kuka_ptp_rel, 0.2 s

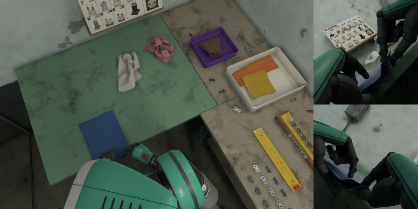R joints -46 18 -9 122 -41 24 43, 285 -83 843, 63 44 -64, 53 37 77, 0, tips 15 38 125, 16 54 126, 6 45 63, -10 43 56, -22 42 51. L joints -8 41 -55 114 -113 -23 128, 303 -21 827, 57 -51 -65, -48 43 -76, 14, tips 16 -26 123, 15 -66 125, 6 -43 68, -10 -40 60, -21 -39 54. Torso joints 311. Base. Camera -13 -105 2042, 35 -17 -92, -44 -90 0

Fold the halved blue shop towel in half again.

R: GRIP(0.3)
L: GRIP(27.7)
L: SET_thumb({thumb_x 0.0, thumb_y 4.3, thumb_z 0.3})
L: SET_index({index_x -0.1, index_y -5.2, index_z 0.2})
L: SET_middle({middle_x 0.0, middle_y 0.0, middle_z 4.0})
L: SET_ring({ring_x 0.0, ring_y 0.0, ring_z 3.5})
L: SET_little({little_x 0.1, little_y 0.0, little_z 2.5})
